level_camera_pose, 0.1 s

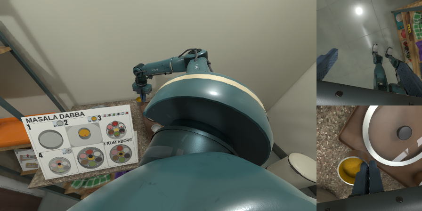R -98 483 576, 0 100 0, 93 0 -37, 4. L -508 176 -218, 0 100 0, 41 0 91, 110. Base. Head -66 43. Camera 1440, 0 68 73, 100 0 0
R475621394500600500593500463004 L373544196500600500541500591110 B500500500 E500500

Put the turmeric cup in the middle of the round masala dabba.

R463621388499600500589501454000 E501500
